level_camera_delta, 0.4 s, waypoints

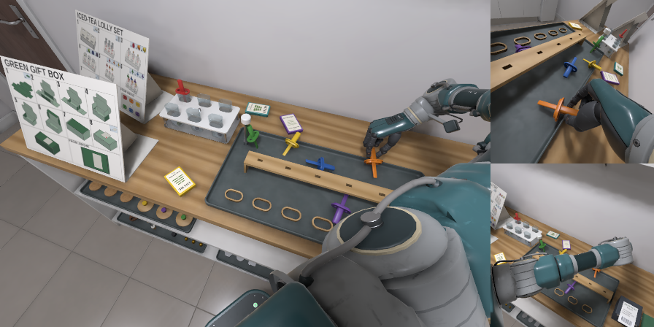R 408 551 429, -3 98 -19, -99 0 13, 5, tips 14 30 125, 17 58 126, 6 43 70, -10 40 63, -21 39 56. Base. Head -34 54. Camera 1482, 0 82 58, 100 0 0

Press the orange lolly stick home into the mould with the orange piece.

R498477500500500500495t501509498i500490497m500500496r500500496l500500498 B500500500
